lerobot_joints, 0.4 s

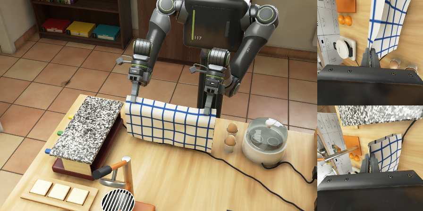R joints 44 14 110 11 -111 104, 637 -231 1126, 67 0 -74, -74 0 -67, 3. L joints 50 -15 102 -16 -110 -81, 635 59 1127, 64 -5 -77, -77 -2 -64, 3. Torso joints 761. Camera 1641 159 2025, -73 -21 -66, -27 96 -1
{"right_j1.pos": 44.4, "right_j2.pos": 14.4, "right_j3.pos": 110.5, "right_j4.pos": 11.5, "right_j5.pos": -111.1, "right_j6.pos": 104.0, "right_grip.pos": 3, "left_j1.pos": 49.9, "left_j2.pos": -14.9, "left_j3.pos": 102.2, "left_j4.pos": -15.8, "left_j5.pos": -110.1, "left_j6.pos": -80.5, "left_grip.pos": 2, "t1.pos": 760.7}

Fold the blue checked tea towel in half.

{"right_j1.pos": 51.1, "right_j2.pos": 14.2, "right_j3.pos": 92.9, "right_j4.pos": 12.6, "right_j5.pos": -110.3, "right_j6.pos": 102.2, "right_grip.pos": 6, "left_j1.pos": 56.4, "left_j2.pos": -8.9, "left_j3.pos": 85.7, "left_j4.pos": -7.5, "left_j5.pos": -107.7, "left_j6.pos": -74.8, "left_grip.pos": 0, "t1.pos": 760.7}
